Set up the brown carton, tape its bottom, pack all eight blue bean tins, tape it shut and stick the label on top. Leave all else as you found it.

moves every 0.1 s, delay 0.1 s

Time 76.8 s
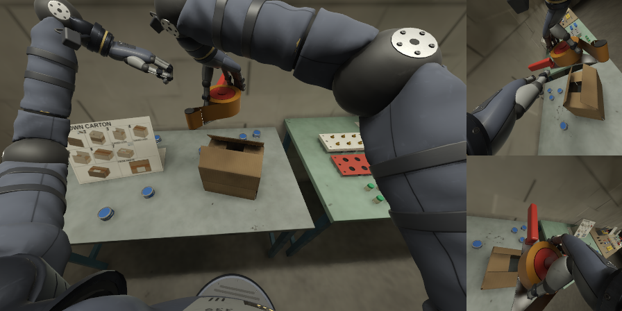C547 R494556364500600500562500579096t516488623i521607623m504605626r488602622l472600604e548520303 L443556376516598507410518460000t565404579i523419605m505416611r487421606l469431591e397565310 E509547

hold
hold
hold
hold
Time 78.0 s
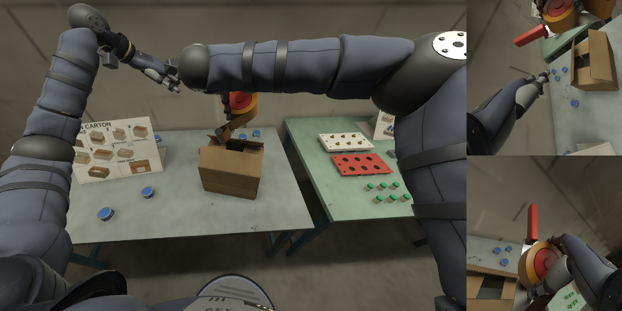C547 R507562366522592534544460581096t516488623i521606624m504605626r488602622l472600604e562521304 L440565388484596524410496457000t565404579i523419605m505416611r487421606l469431591e399565312 E509547

R521508500514494489500 L497510517510500517500
R521508499514493489500 L496508515510500517500
R520508500514493489500 L495506515509501517500
R520509501514494489500 L496505515509502517500
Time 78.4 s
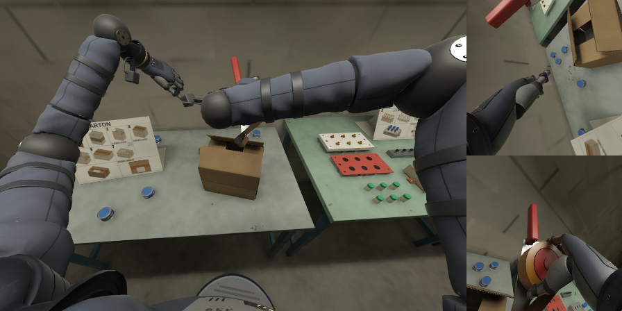C547 R517565367532577555527437573096t516488623i521606624m504605626r488602622l472600604e569521304 L437569397461584537413479455000t565404579i523419605m505416611r487421606l469431591e401564313 E509547

R521509501514494489500 L496504515509502517500
R521509501514494489500 L497503514509502517500
R521509501514493489500e513510501 L498500513509503517500
R520509501515493489500e518518503 L498498512509504517500
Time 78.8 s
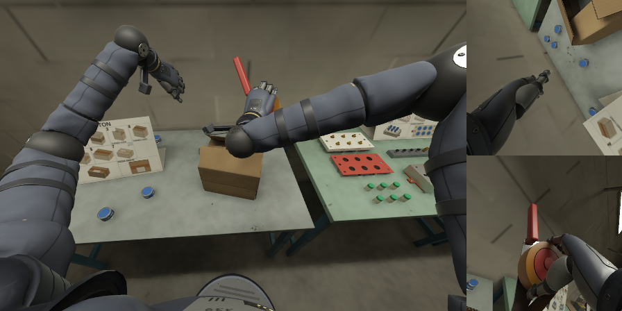C547 R526569369537558572509420560096t516488623i521606624m504605626r488602622l472600604e575522303 L435570404443566548419463454000t565404579i523419605m505416611r487421606l469431591e403564315 E509547

R522510501515494489500e522524503 L499497511509504516500
R522510502514494489500e523526501 L500497511509504516500
R521512502514494489500e522526500 L501496511508504517500
R519515502514493490500t495528502i499473504r502491502e518527500 L502495510508504517500
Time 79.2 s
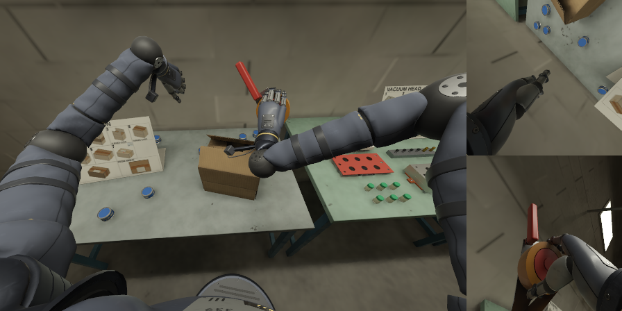C547 R535573370537535586489410541096t516488623i521606624m504605626r488602622l472600604e583531304 L434568410432544559427450453000t565404579i523419605m505416611r487421606l469431591e404564316 E509547

R515520501511494493500e516529500 L503494509508505517500
R510522500508496496500e510529501 L504494508508505517500
R504514499e504518501 L504493507508505517500
Ri498476504r501492501 L505492507508505517500
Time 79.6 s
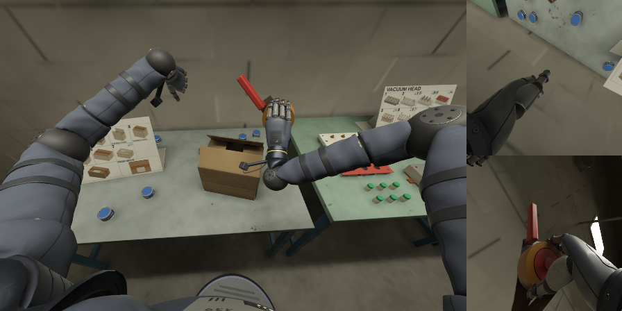C547 R541582371533519592478406527096t516488623i522604624m505605626r488602623l472600604e590543304 L435565414429518568438438451000t565404579i523419605m505416611r487421606l469431591e405564316 E509547

L506492506508506517500
L508492505507506517500
L510491504507506517500
L512491504507506517500
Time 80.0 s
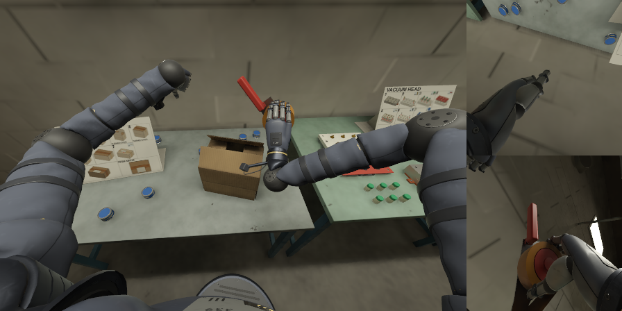C547 R541582371533519592478406527096t516488623i522604624m505605626r488602623l472600604e591545305 L439561417433492574451430449000t565404579i523419605m505416611r487421606l469431591e406564317 E509547

L513491504507506517500
L513491503507506516500
L514492501507506516500
L516493500507506517500
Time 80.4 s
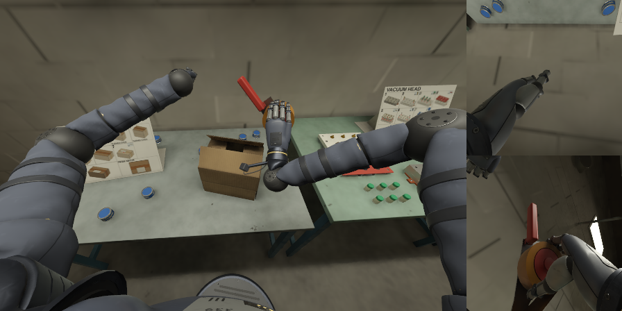C547 R541582371533519592478406527096t516488623i522604624m505605626r488602623l472600604e590545304 L445556419447466578466424444000t565404579i523419605m505416611r487421606l469431591e408564318 E509547

L517493500507506517500
L518493500507507517500
L519494499506507517500
L519495497506506517500
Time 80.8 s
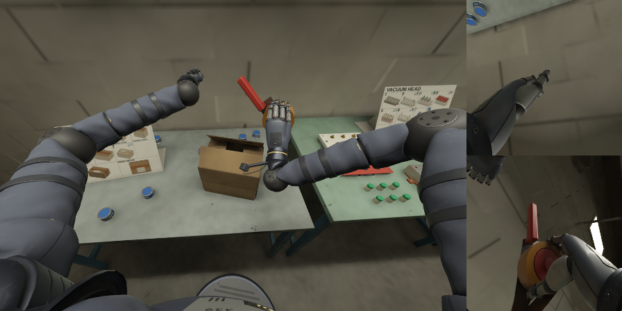C547 R541582371533519592478406527096t516488623i522604624m505605626r488602623l472600604e590545304 L453553420463449578478423440000t565404579i523419605m505416611r487421606l469431591e408564318 E509547

L520496496507506517500
L521497495507507517500
L522498495507507517500
L522498494507507516500e500495501
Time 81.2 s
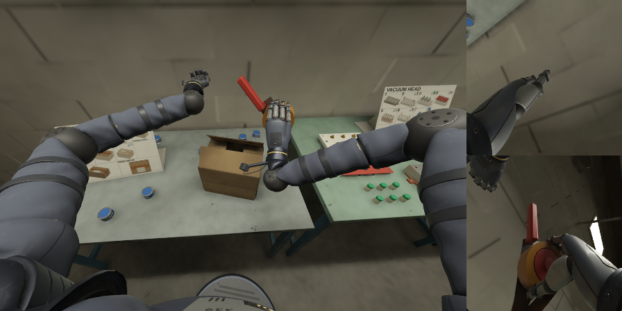C547 R541582371533519592478406527096t516488623i522604624m505605626r488602623l472600604e590545304 L463551418485435574491426433000t565404579i523419605m505416611r487421606l469431591e409564318 E509547

L522500493506507517500e500496501
R500499499 L522500492506506517500e501498501
L523502491507506517500
L525503490507507517500
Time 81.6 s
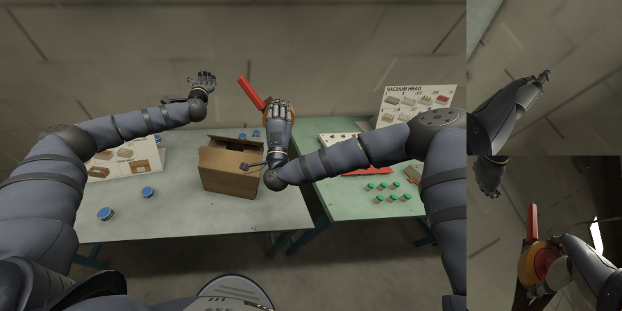C547 R541581371533519592478406527096t516488623i522604624m505605626r488602623l472600604e591544304 L474550415509427568503432427000t565404579i523419605m505416611r487421606l469431591e409563319 E509547

L524505490506507516500
L524505489507507516500
L524507488507507517500
L523509487507507517500
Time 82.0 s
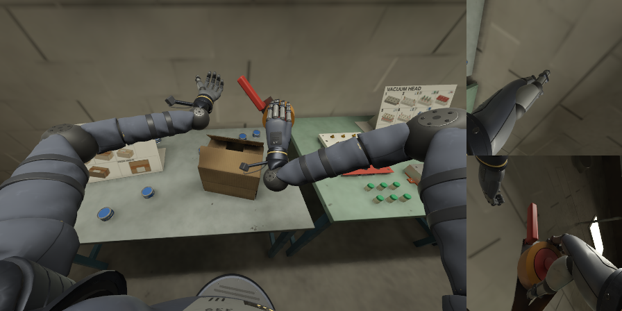C547 R541581371533519592478406527096t516488623i522604624m505605626r488602623l472600604e590545304 L485552410534426558510442420000t565404579i523419605m505416611r487421606l469431591e410563319 E509547

L523509486507508516500
L523511485507508516500
L523512484507507517500
L522511485507507516500
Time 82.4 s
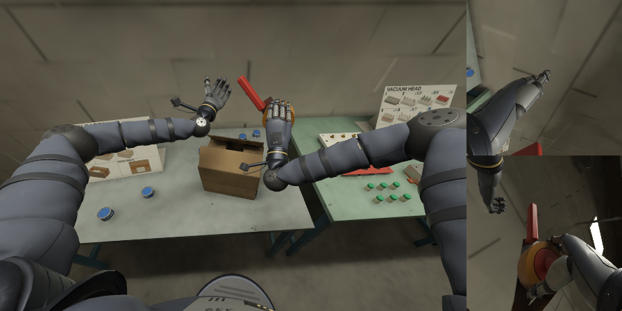C547 R541581371533519592478406527096t516488623i522604624m505605626r488602623l472600604e590545304 L496557404558432546514453413000t565404579i523419605m505416611r487421606l469431591e410563319 E509547

Rt496528502m500480501r501491502 L518509488505506513500
L513506491504504509500
L507503495502502505500
L502500498501501502500
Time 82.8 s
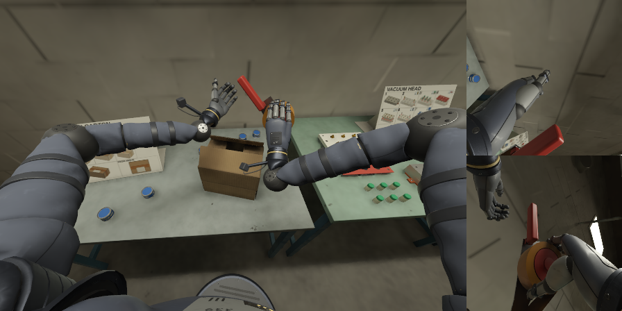C547 R541581371533519592478406527096t516488623i522604624m505605626r488602623l472600604e590545304 L504561399572440536515462409000t565404579i523419605m505416611r487421606l469431591e410563319 E509547

Le501497501
hold
hold
L507494495500499500500
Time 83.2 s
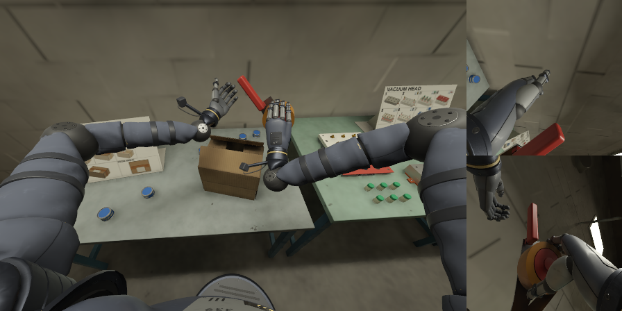C547 R541581371533519592478406527096t516488623i522604624m505605626r488602623l472600604e590545304 L504561399572441536515463408000t565404579i523419605m505416611r487421606l469431591e410562319 E509547

L514487490500498500500
L522479486500497501500
L525475485501497501500
L524477487501498500500
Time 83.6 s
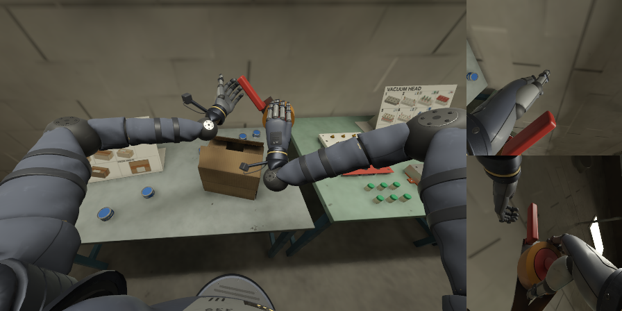C547 R541581371533519592478406527096t516488623i522604624m505605626r488602623l472600604e591545304 L511555395572441538518463409000t565404579i523419605m505416611r487421606l469431591e413560321 E509547

L520481492
L518484494
L515486495
L509492497e507491503
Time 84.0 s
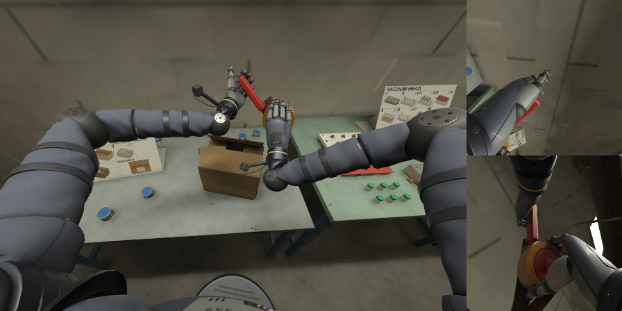C547 R541581371533519592478406527096t516488623i522604624m504605626r488602623l472600604e590545304 L519547392571441539519463409000t565404579i523419605m505416611r487421606l469431591e419556324 E509547

Le503493501
L500499499
Li499511494m500512494r501512494l501510495
Li499513493m500514492r501514492l501511494
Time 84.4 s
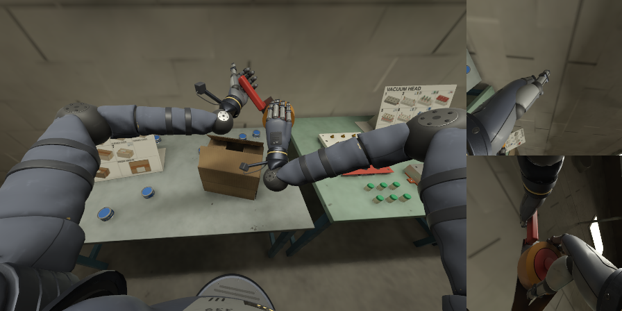C547 R541581371533519592478406527096t516488623i522604624m504605626r488602623l472600604e590545304 L521546391571441538519464409000t565404579i523420605m505416611r487422606l469431590e421553325 E509547

Li499512493m500514492r501513492l501510493
Li500508494m500512490r500511490l500500501
Li500498502m500511490r500510490
L500499499m500509489r500508489
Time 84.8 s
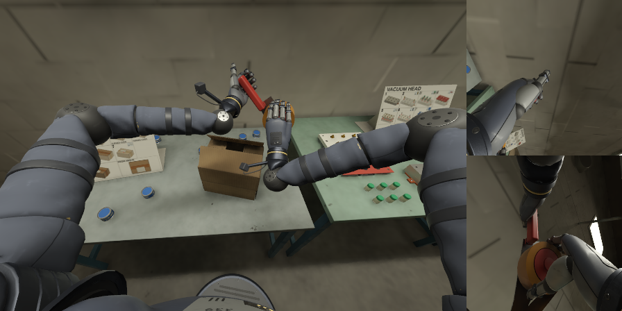C547 R541581371533519592478406527096t516488623i522604624m504605626r488602623l472600604e590545304 L521546391571441538519464409000t565404579i522434596m505435599r487440593l470441586e421553325 E509547

Lm500507489r501507489
Lm500506489r501506489
Lm500507488r500506489
Lm500507488r500499502
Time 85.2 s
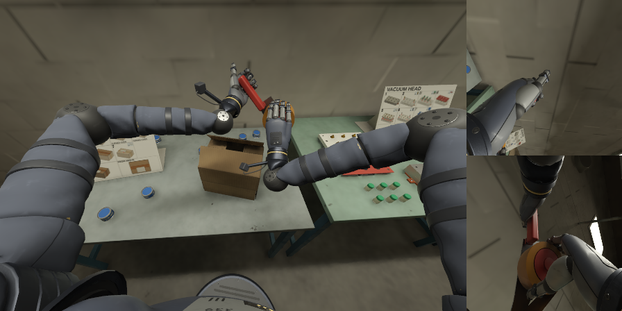C547 R541581371533519592479406527096t516488623i522604624m504605626r488602623l472600604e590545304 L521546391571441538519464409000t565404579i522430600m505445584r488449580l469439587e421553325 E509547

Li500503498m500500499r499500500l500502498
Rr501492501 Li500504497m500500499r500500499
L500499498i500505497m500500498r500501498l500503498
Li500505496m500501498r500501498l501503497
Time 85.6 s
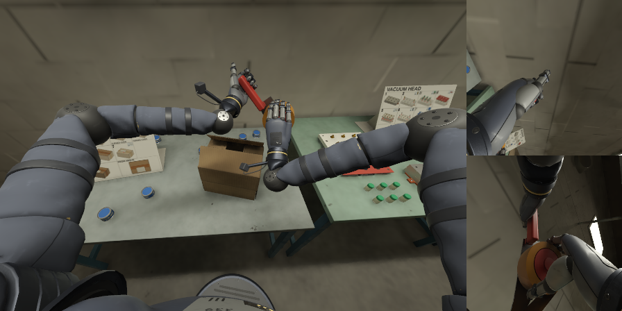C547 R541581371533519593478406527096t516488623i522604624m504605626r488602623l472600604e590545304 L521546391571441538519464409000t566405579i522433598m505447580r488449579l469441586e421553325 E509547

Li500505496m500501497r500501497l501503497
Li500505496m500501497l500503497
Li500504496m500501496
R500499500500500500500 Li500503497r500501497
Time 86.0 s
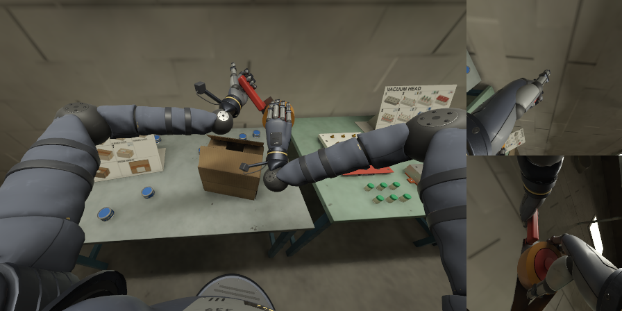C547 R541581371533518593478406526096t516488623i522604624m504605626r488602623l472600604e590545304 L521546391571441538519464409000t566405579i522438593m505449579r488450578l470445582e421553325 E509547

Li500503497m500501496l500501499
Li500503497
Li500503497m500501496r500501497l501501499
Li500503497l501501499
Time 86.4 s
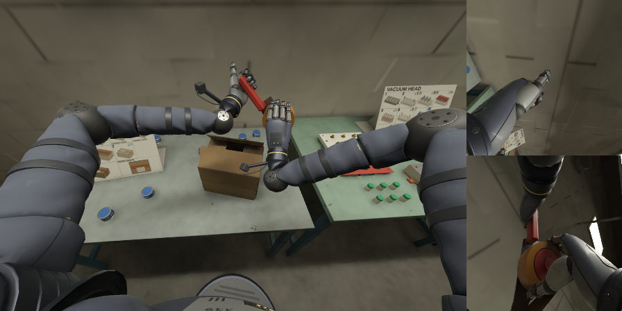C547 R541581371533518593478406526096t516488623i522604624m504605626r488602623l472600604e590545304 L521546391571441539519464409000t566405579i522441589m505450578r488451577l470445581e421553325 E509547

L501500498500500500500i500503497m500501496
Li500502497r500501497l500501499
Li500502497l500501499
Li500502497m500501496
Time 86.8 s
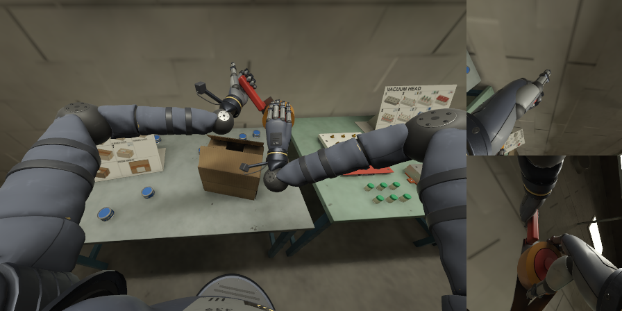C547 R541581371533518593478406526096t517488623i522604624m504605626r488602623l472600604e590545304 L521546391571441539520464409000t566405579i523443586m505451577r488452576l471446580e421553325 E509547

Li500502497r500501497l500501499
Rt498517503i499486504m501488501r500495501 Li500502497
Rt499503501i500498501m500498500r500499500 Li499502497m500501496l500501499
Rt500499500i500501500m500501499r500501500l500501499 Li500502497r500501497l500501499
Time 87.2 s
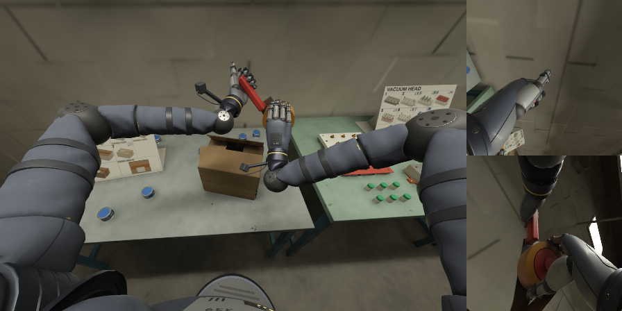C547 R541581371533518593478406526096t517486622i522606624m504605626r488602623l472600604e590545304 L521546392571441539520464409000t567405579i523444583m505451577r488453575l471447580e421553325 E509547

Rt500499500i500501500m500503499r500503499l500503498 Li500502497l500501499
Rt499500500i500502499m500505498r500505498l500505497 Li500502497m500501496r500501497l500501499
R500499500t499501500i500505498m500507496r500508497l500508496 Li500502497r500501497l500501499
Rt498494496i499512493m500514491r500511494l500513491 Li500502497m500501496l500501499
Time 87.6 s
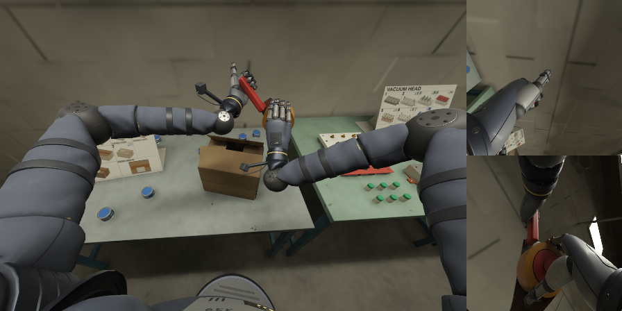C547 R540581371533518593478406526096t518478619i522608623m504609624r488606621l472604602e590545304 L521546391571441539520464409000t567405579i522445581m505453575r488454574l471448579e422553325 E509547

Rt501489491i499520484m500517488r500520487l499515487 Lr500501497l500501499
Rt500489490i500515487m500512491r500515490l499511490 Li500501497m500500496l500501499
Rt495493492i500506493m500504497r500508494l499505496 Li500501497m500500496r500501497l500501499
Rt494498497i501500500l499503497 Ll500501499
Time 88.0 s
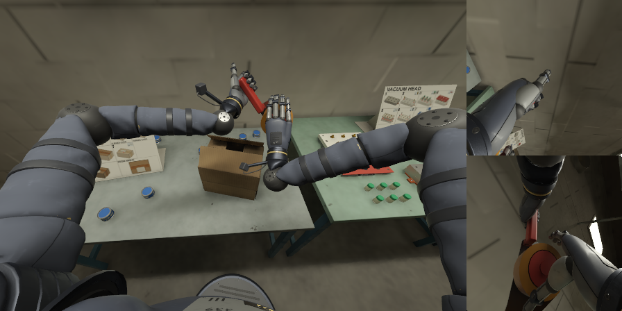C547 R541581371533518593479406526096t519466610i521625611m504625613r488625610l471618591e590545304 L521546391571441538520464409000t567405579i522447580m505454574r488455573l470449578e422553325 E509547

Rt497503502i500498502 Li500501497m500500496r500501497l500501499
Rt500504503l500501499
Rt501503504 Li500501497l501501499
R498499494t501503503r500501500 Lm500500496r500501497
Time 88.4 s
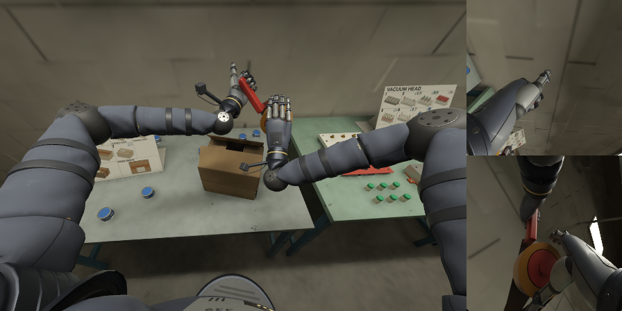C547 R541581371533519593478406527096t514467610i521624612m504624614r488624610l471620589e590545304 L521546391571441538520465409000t567405579i522448579m505455574r488456572l470449577e421553325 E509547

R494497482t501502502e507509498 Li500501497l500501499
R491500472e513522496
R494510470e512531496 L500498499i500501496m501500496r500500497l500501499e500501501
R497518474e508534496 Lr500500497
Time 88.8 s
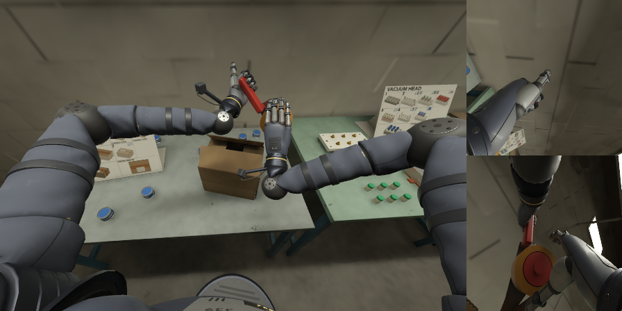C547 R538581363533519593478406527096t515470613i521624612m504624614r488625610l471620589e593548304 L521546391571441538520465409000t567405579i522449579m505455574r488457572l470450577e421553325 E509547

R500521481e507533495 Ll500501499
R500518488e505527495 Li500501496m500500495
R500509494 Ll500501499
Lr500500497l501501499
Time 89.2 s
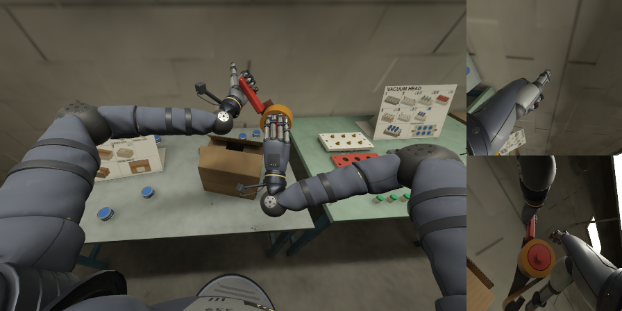C547 R538589356533519593478406527096t515470613i521624612m504624614r488625610l471620589e596562302 L521546391571441538520465409000t567405579i522449579m505456573r488457571l470451576e421554324 E509547

R500500499
Lm500500495
Lr500500497l500501499
hold
Rt510507504i500502499m500501500 Li500501496
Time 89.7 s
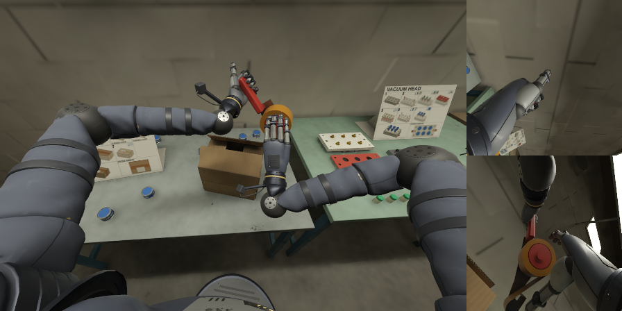C547 R538589356533518593478406526096t515470613i521624612m504624614r488625610l471620589e597563301 L521546391571441538520465409000t567405579i522449578m505456573r488458571l471451576e421553325 E509547

Rt542532507i502509495m500507499r499502499 Ll500501499
Rt562564496i504511493m500515497r498509496l497501499
Rt554590475i505513490m500522493r496513493l494500499
Rt513596459i503509492m500519492r496516489l492499500 Ll500501498
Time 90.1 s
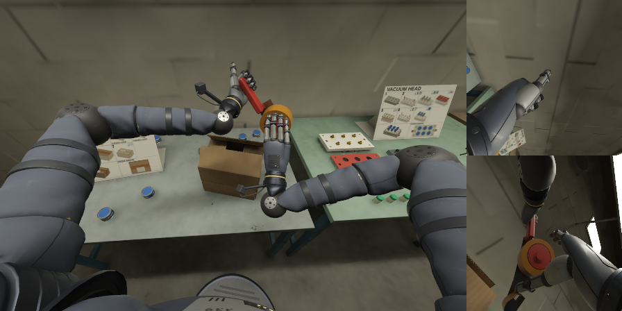C547 R538589356533518593478406526096t556498619i523632608m504632613r487628608l470620589e597563301 L521546391571441538520465409000t567405579i522450578m505456573r488458571l471452575e421553325 E509547

Rt482573464i502508493l492502496
Rt474540481i501505495m501504497
Rt482515494m501503497
Rt489506499i500502497 Lr500500496
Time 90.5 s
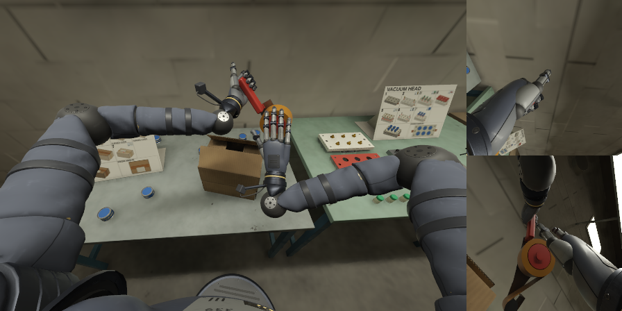C547 R538589356533519593478406526035t567598576i527643597m504651605r483644598l462620589e597563301 L521546391571441538520465409000t567405579i522450578m505456573r488458571l471452574e421553325 E509547

R495502500497500502500i500502497e500507499 L497491502
R488504502494501503500e500516498 L492481506
R481507503489501505500e495523498 L487468512
R474509504485501507500e491528498 L483458516
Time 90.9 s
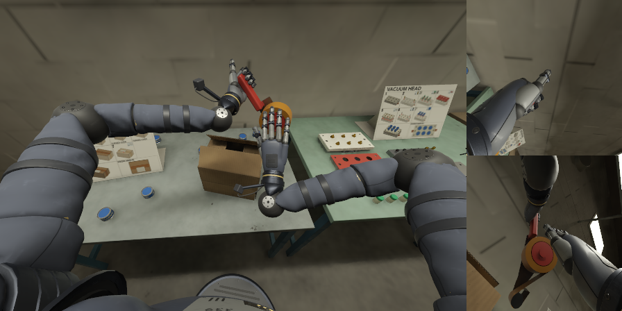C547 R535591356533523591481407531029t556604575i526642599m505653602r483644598l461620589e596566301 L519543392571441538520465409000t567405579i522450578m505456573r488458571l471452574e420552324 E509547

R471510504484500508500e487530498 L482454516
R471510505484500509500i500502497 L482455515
R472511506483501509500 L488461511499500501500
R472511506483501509500 L495468506500499502500
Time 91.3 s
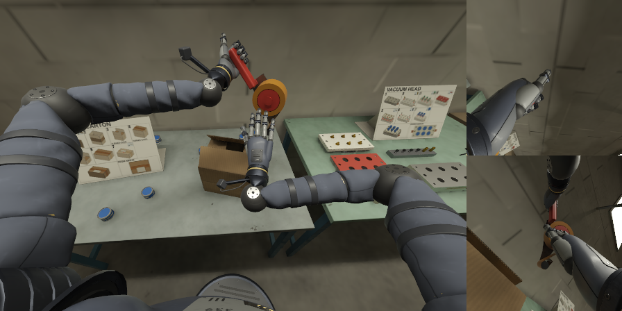C547 R524596358530548583492415552029t556604575i526641600m505653602r483644598l460620588e591578301 L512525399571441538520465408000t567405579i522450578m505456573r488458571l471452574e416542322 E509547

R472511505484500509500 L505479499501498503500
R472511505484500508500e477505506 L514488491502498504500
R473511506483500508500e475503506 L524497483502498506500
R472510506483501509500e475505504 L531505477503498508500
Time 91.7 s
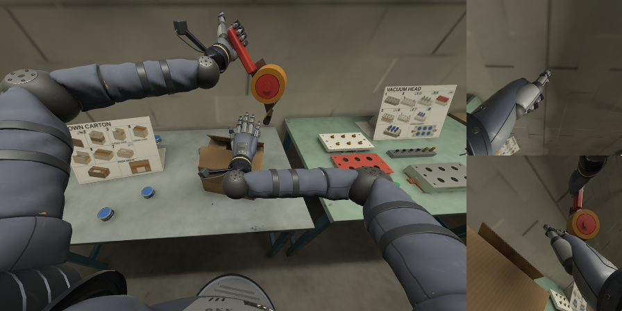C547 R512602361523570567503431572029t556604575i526641600m505653602r483644598l460620588e581581303 L514516400574444538523468408000t567405579i522450578m505456572r488458570l471452574e417535321 E509547

R472511506483501509500e475508502 L535510473504497509500
R472512506484500509500e476501504 L538513471504497509500
R473513506484500509500e477498504 L540514470504498510500
R474513507484501508500e477495504 L540514470505498510500
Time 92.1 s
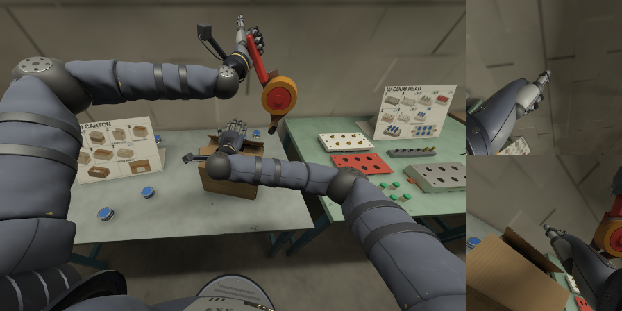C547 R499608363514588546511452587029t556604575i526641600m505653602r483644598l460620588e570583305 L528520389580453538531478407000t567405579i522450578m505456572r488458570l471452574e426531323 E509547

R480522505488501506500e483496503 L539514470505497509500
R488533502494500504500e491505499 L539515470504497509500
R496538500498500502500e497515494 L535515473504498509500
R500537500e498516493 L530515477503498508500
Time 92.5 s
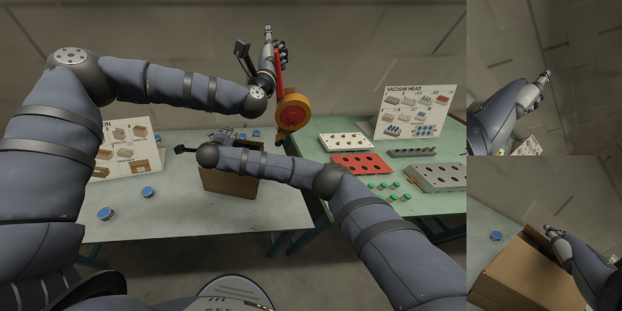C547 R490618365506595530516470594029t556604575i526641600m505653602r483644598l460620588e562582306 L545527376585462537537490407000t567405579i522450578m505457572r488458570l471452574e440529325 E509547

R500534500i501502497e498517492 L520516484502499505500
R500534499i501502498e498520491 L511517491501500503500
R500538499 L502519498
R500539501l500502497 L498523502
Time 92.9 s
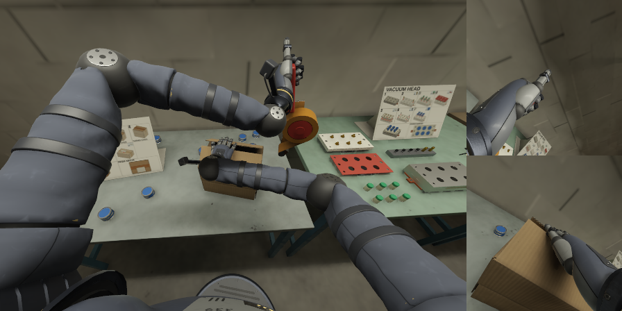C547 R489632365505595531517469593028t555605573i527643598m505653602r483644598l460621588e560590304 L554535369587468537539498408000t567405579i522450578m505457572r488458570l471453574e449530326 E509547

R500533500498499500500i500503496l500501498 L497526503
R500525498t502498502i500501499r500500501l500501498 L497528501500500500500
R500517497i500499501r500499502l500501497 L495530500
R500511498t502497503i500499501l500501497 L494532502
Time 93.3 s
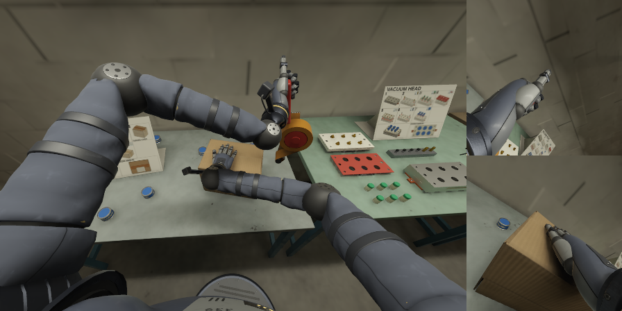C547 R490643365505595532516468593032t554605573i527646594m504657598r482647595l460622586e559595300 L554546369587469537539498408000t567405579i522450578m505457572r488458570l471453574e450536327 E509547

Rt502497503i500499501m500496505r500496504l500500497 L494535504
Ri500498502m500495506r500496505 L494534504
Rt501498502i500496504m500494507r500495506l500498499 L496528502
Rt504498502i500495505l499502496 L497520502
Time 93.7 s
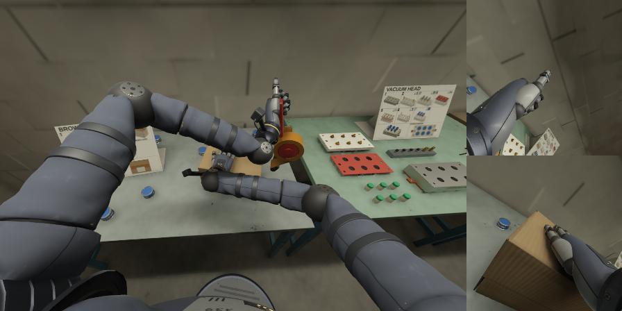C547 R490644365506594533517467593034t554604574i527647592m504658597r482648593l460623584e559596300 L551560370587469537539499408000t567405579i522450578m505457572r488458570l471453574e450545329 E509547

Rm500493508l499502499 L498511501
Rm500493508r500494507
Rt502498501m500493509l500498504
Ri500496505r500493508l501498503
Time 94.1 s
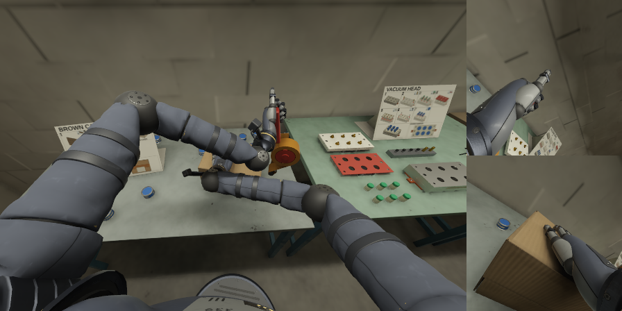C547 R490644366505594533517466593033t555604575i527646593m504657597r482648594l459625581e559596300 L550566370587469537539499408000t567405579i522450578m505457572r488458570l471453574e450549329 E509547

Ri501495506m500492510l501498503
Rt504499501m500491510r500492509
Rt505498500r500492509l500500501 L499500503
Ri500495506m500491510r500492509 L499501504
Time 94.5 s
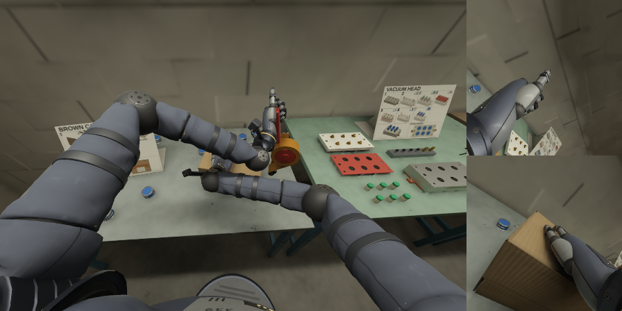C547 R490643366505594534516466593033t555603575i527645594m504656599r482647595l460623585e559596300 L551566370587469537539499408000t567405579i522450578m505457572r488458570l471453574e450549329 E509547

Rt504499501i500495507m500489511r500492509
Rt501500501i500495507m500489511r500492509 L499500502
Rt503499501i500493508m501489512r500492508
Rt501499501i500495506m501489511
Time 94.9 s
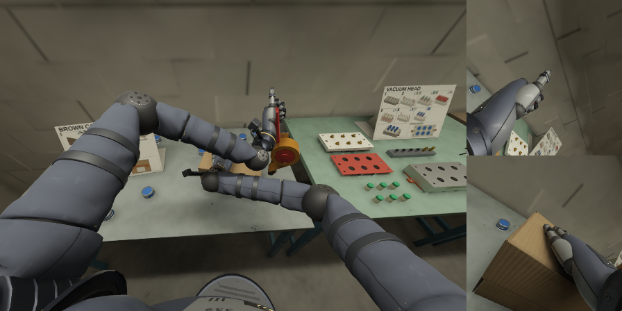C547 R490643366505594534516465592031t557603574i527644596m504655600r482646597l460623585e559596300 L550566370587469537539499408000t567405579i522450578m505457572r488458570l471453574e450549330 E509547

Rt502498501i500494506m501489511 L499500503
Rt502498501m501489511r501492507 L494500505500499500500e495502500
Rt500499501i500495505e500500500 L487500507500498501500e487509500
Rt501499501i500494505m501489511 L482500507500498501500i500501497
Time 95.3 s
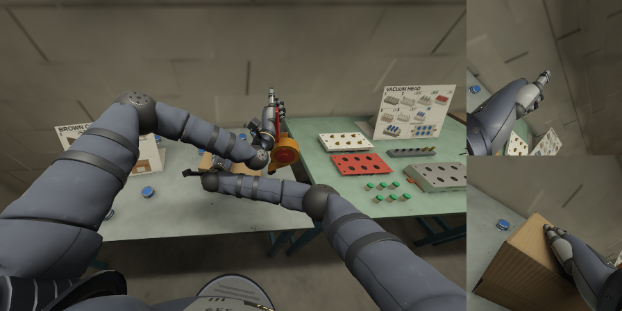C547 R489642366505594535516465592031t557603574i527643597m504654601r482644597l460623585e559595301 L549566371587469538540499408000t567405579i522450578m505457572r488458570l471453574e447550330 E509547

Rt499500501r501491508 L480499507500498500500r500500497
R500512498r501492508 L483498506
Rt500500501m501489511 L488494505
L493489504r500500496l500501498
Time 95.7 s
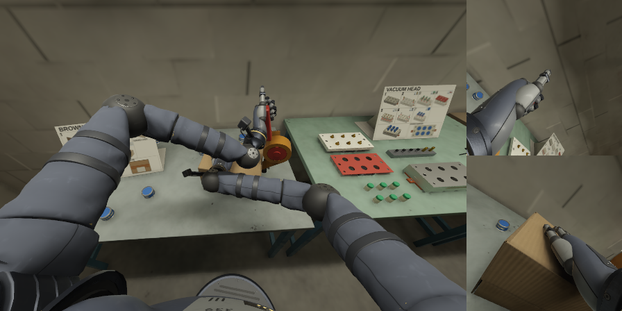C547 R490643366505594535516465592030t557603574i527642597m504654602r482644598l460623585e559595301 L542565373586468540542499409000t567405579i522450578m505457572r488459571l471453574e441550330 E509547

Rt499500501 L497484503
Ri500495506r501492509 L498482503
L498482503
Rr501493508 L498484503l500501498
